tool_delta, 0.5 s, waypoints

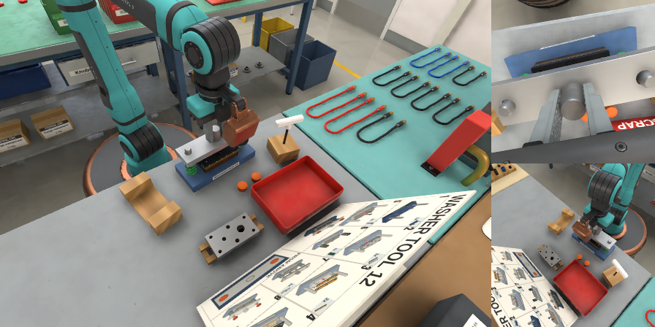R -49 458 464, 0 100 0, 77 0 64, 25. Camera 575, 5 77 63, 100 -6 0

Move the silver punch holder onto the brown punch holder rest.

R500500491500500500476
